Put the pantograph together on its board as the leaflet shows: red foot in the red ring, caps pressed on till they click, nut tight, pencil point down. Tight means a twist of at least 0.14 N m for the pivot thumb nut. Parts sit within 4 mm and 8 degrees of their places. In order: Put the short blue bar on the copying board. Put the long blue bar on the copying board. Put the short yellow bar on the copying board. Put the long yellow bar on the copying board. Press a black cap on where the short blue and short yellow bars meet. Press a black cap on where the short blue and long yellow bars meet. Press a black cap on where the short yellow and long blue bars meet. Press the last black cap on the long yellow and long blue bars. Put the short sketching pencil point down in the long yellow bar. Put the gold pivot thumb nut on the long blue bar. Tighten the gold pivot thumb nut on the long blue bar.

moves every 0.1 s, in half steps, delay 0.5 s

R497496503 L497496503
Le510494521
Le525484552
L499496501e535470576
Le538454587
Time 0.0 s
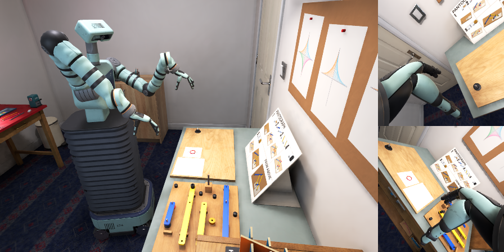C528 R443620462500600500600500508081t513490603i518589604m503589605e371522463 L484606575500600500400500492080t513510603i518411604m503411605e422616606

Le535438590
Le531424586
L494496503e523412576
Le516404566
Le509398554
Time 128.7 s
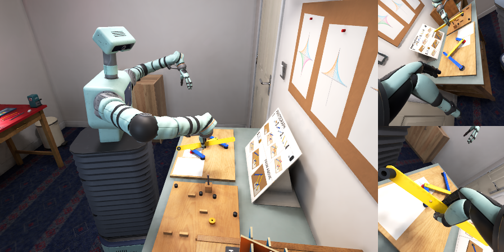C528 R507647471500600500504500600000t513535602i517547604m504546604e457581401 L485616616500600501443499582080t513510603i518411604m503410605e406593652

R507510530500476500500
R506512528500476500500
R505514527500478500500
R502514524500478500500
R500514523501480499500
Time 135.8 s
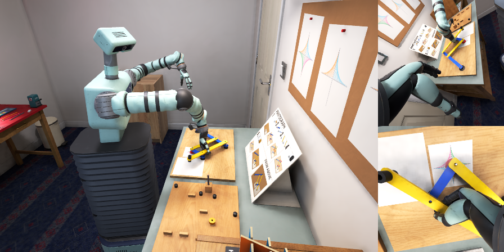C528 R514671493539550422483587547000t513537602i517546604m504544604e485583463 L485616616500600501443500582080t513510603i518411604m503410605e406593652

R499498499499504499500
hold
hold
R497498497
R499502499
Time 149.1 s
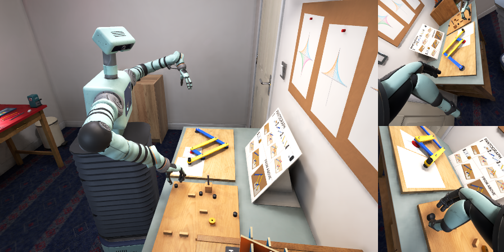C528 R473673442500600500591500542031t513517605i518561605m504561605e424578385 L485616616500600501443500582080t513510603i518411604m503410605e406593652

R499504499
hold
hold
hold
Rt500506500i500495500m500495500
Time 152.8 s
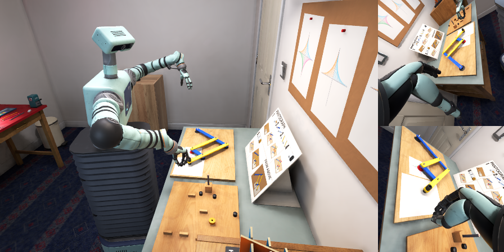C528 R481659462499600500579500562009t513528604i518549605m503550605e435579388 L485616616500600501443499582080t513510603i518411604m503410605e406593652

R518506582501490499500t500507498i500496499m500497499
R516504580501490499500t500508498i500495498
R513506578500488500500t500509498
R511508569501488499500m501496499
R506510557501490499500
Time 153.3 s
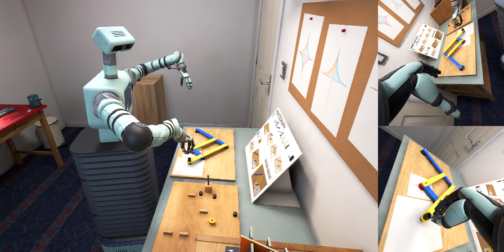C528 R487658481499600500571501570009t513528604i518549605m503550605e451587396 L485616616500600501443499582080t513510603i518411604m503410605e406593652

R503510545501490499500
R503516534501492499500t500507498i499496499
R503526523501494499500
R503524511500496500500
R500510503500498500500
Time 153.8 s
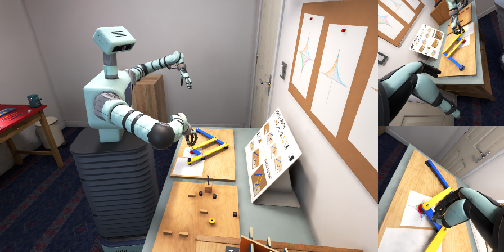C528 R492661502499600500563500578008t513529604i518549605m503550605e467596412 L485616616500600501443499582080t513510603i518411604m503410605e406593652

hold
hold
hold
hold
hold
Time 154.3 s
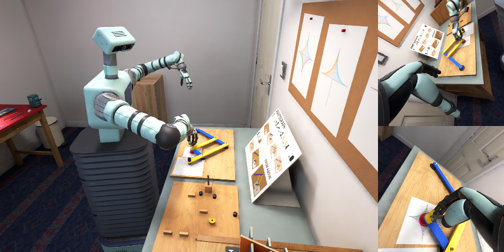C528 R493667510499600500558501581009t512529604i518549605m504550605e472601420 L485616616500600501443500582080t513510603i518411604m503410605e406593652

hold
R500496497
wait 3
R496500499496500496500e506498506
R493502499494500492500
R493502499494500492500
R494502497493500490500
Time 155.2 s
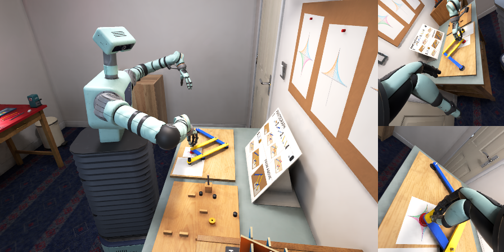C528 R493667510500600500558500581009t512529604i518549605m504550605e472601420 L485616616500600501443500582080t513510603i518411604m503410605e406593652

R496502499491500492500
R494502500493500493500t501507498i500496499m500496498
hold
hold
hold
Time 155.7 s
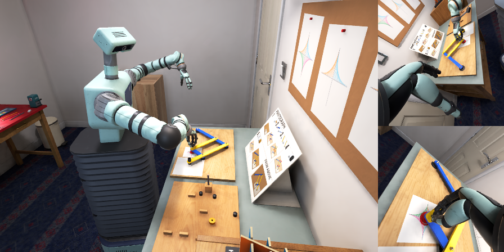C528 R492668510505600496558501581009t512529604i518549605m504550605e472602421 L485616616500600501443500582080t513510603i518411604m503410605e406593652

R500498497
R500500497
R499502499t501508497
R496504499
R497504497i499495498
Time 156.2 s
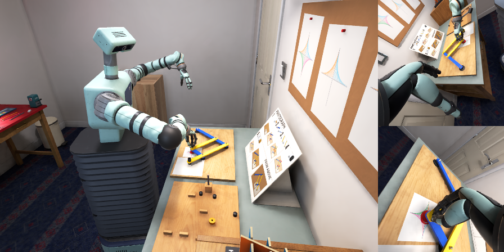C528 R492669510509599491558502581008t513528604i518549605m504550605e473603422 L485616616500600501443500582080t513510603i518411604m503410605e406593652

R497504497
hold
hold
hold
Rt501514496i499491497m500494498
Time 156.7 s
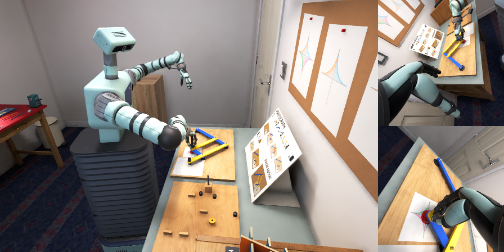C528 R492670510509599492558502581008t513529604i518549605m504550605e473604422 L485616616500600501443500582080t513510603i518411604m503410605e406593652

R499498499t502521491i499486494m500491496
R499500499t502522491
R499502499t501519493i499488495
R499502499t501514495i500491496m501493497
R500502497
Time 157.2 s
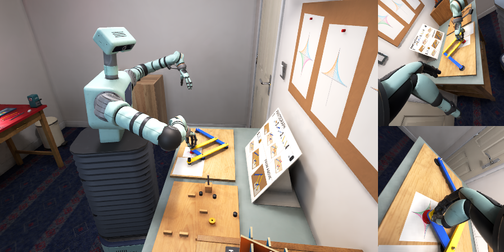C528 R492671509509599492558502581008t513529604i518549605m503550605e473605422 L485616616500600501443500582080t513510603i518411604m503410605e406593652

Rt501516494i500490496
R499500499499500499500t501518493i499489496m501492497
Rt501520491i498488495m501491496
Rt501521491i498487495
Rt501519492i499488495m501492496
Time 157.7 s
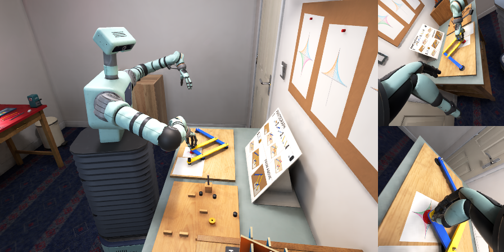C528 R492671510509599492558501581006t513530604i518548605m503549605e473605422 L485616616500600501443500582080t513510603i518411604m503410605e406593652

R500498497t501516494i500491497m501493497
R500496497t501514495i499492497m501494497
R499492499t500512496i499494498
R499490499t500511497m500495498
Rt500510497i499494498
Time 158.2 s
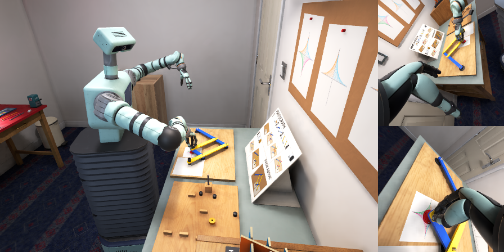C528 R492671510510599491558502581006t513530604i517547605m503549605e473605423 L485616617500600501443500582080t513510603i518411604m503410605e406593652

Ri499495498
Rt500510496
Rt500509497
R499496499
R497492497i500496499
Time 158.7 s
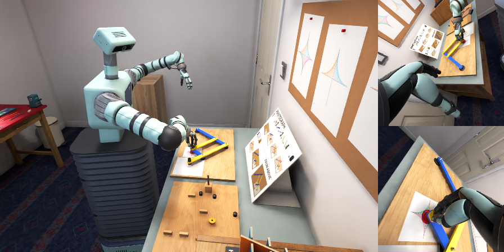C528 R492670510510599491558502581007t513529604i518548605m503550605e473605423 L485616616500600501443500582080t513510603i518411604m503410605e406593652

R497490497
R499496499
R499502499
R497506497
R497504497
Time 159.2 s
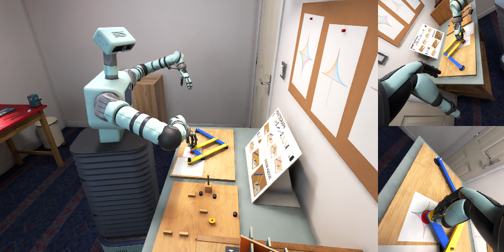C528 R492670510510599491558502581007t513529604i518548605m503550605e473604423 L485616616500600501443500582080t513510603i518411604m503410605e406593652

hold
Rt500508497i499495498
hold
hold
R499498499t500508498
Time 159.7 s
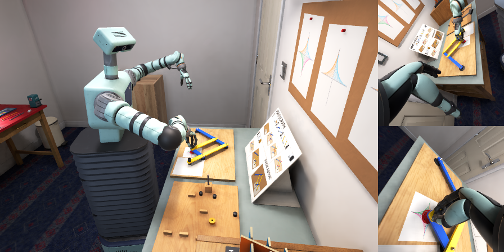C528 R492671509510599491558502581007t513529604i518548605m503550605e473605423 L485616616500600501443500582080t513510603i518411604m503410605e406593652

Rt500504499i500498499m501497499
Rt500501500i501500500m500501500
Rt500499500i500501500
Rt500499500i500502500m500502500
Rt500498500i499502500m500502500
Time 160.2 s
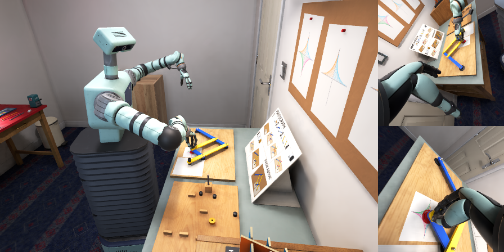C528 R492671510510599491558502581007t513529604i518548605m503550605e473605423 L485616616500600501443500582080t513510603i518411604m503410605e406593652

Rt500497500i500503500m500503500
Rt500495500i500506500m500505500
Rt500497500
Rt500498500m500502500
hold
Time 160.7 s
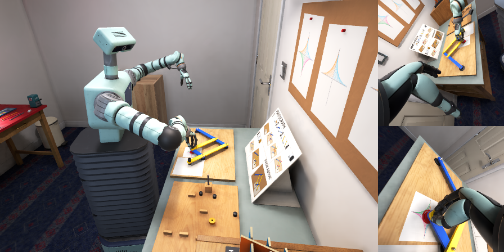C528 R492671510510599491558502581011t512527604i518550605m503552606e473605423 L485616616500600501443500582080t513510603i518411604m503410605e406593652

R499496499503500503500
R499496499509500508500
R500494497511500511500
R503494497510500513500
R503494497509500511500
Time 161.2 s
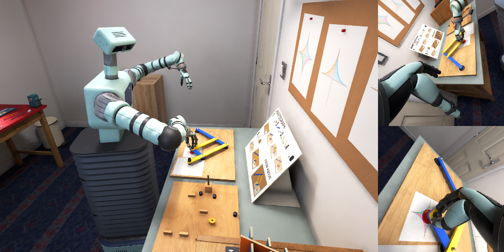C528 R492671510510599491558502581021t512523604i518556605m503557606e473605423 L485616616500600501443500582080t513510603i518411604m503410605e406593652

hold
hold
hold
R499484496
R500472494
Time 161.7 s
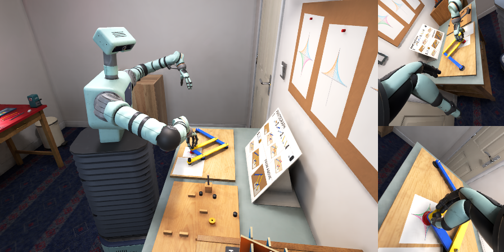C528 R493670510501600498558501582021t512523604i518556605m503557606e472604421 L485616616500600501443500582080t513510603i518411604m503410605e406593652

R500480497
hold
hold
Rt500503500i500499500m500496499
Rt500505500i500496500m500494499
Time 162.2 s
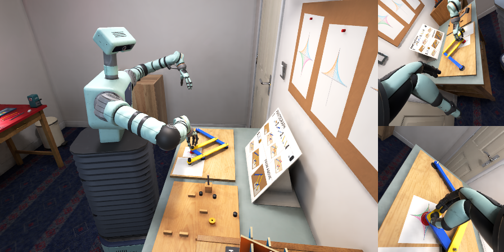C528 R493668509500600500558501581021t512523604i518556605m503557606e472602420 L485616616500600501443500582080t513510603i518411604m503410605e406593652

Rm500495500
Rt500505500i500496500m500496500
Rt500504500i500496500m500495500
Rt500504500i500496500m500495500
Rt500504500i500496500m500495500
Rt500504500i500496500m500495500
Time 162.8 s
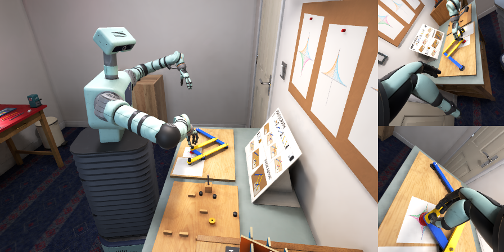C528 R493667509500600500558501581017t512525604i518555605m503553605e472601419 L485616616500600501443500582080t513510603i518411604m503410605e406593652

Rt500504500i500496500m500496500
Rt500505500i500495500
Ri500495500
Rt501509497i499494498m501496499
Rt503520491i498487494m501493497
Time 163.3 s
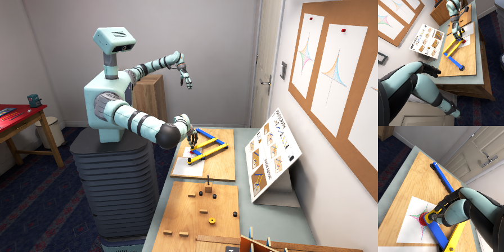C528 R493667509500600500558501581004t512531604i518549605m503546605e472601419 L485616616500600501443500582080t513510603i518411604m503410605e406593652

Rt504526486i498483491m501491495
Rt505532480i499478487m501489493
Rt506533479i499476486m501489493
Ri498477486
R499500499t507529480i498480487
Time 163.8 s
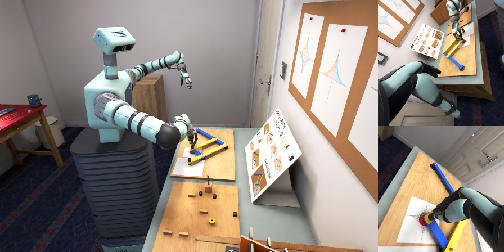C528 R493667509500600500558501581000t512536605i518543606m503542605e472601419 L485616616500600501443500582080t513510603i518411604m503410605e406593652

R499504499t506526484i498483490m501490494
R496506499t506526483
R496504499t506527483i498483490
R496506499t506528481i498482489m501489494
R496510499t506529480i498481488
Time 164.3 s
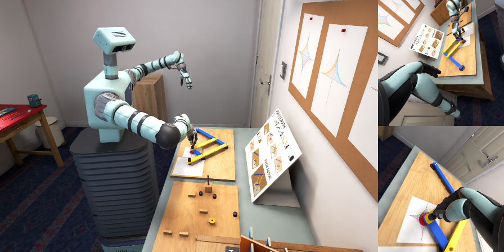C528 R493667509500600500558501581000t511542602i518539604m503540605e472601419 L485616616500600501443500582080t513510603i518411604m503410605e406593652

R497510497
R499510496t506527482i498482489m502490495
R499510496
Rm502491495
Rt506526483i498483490
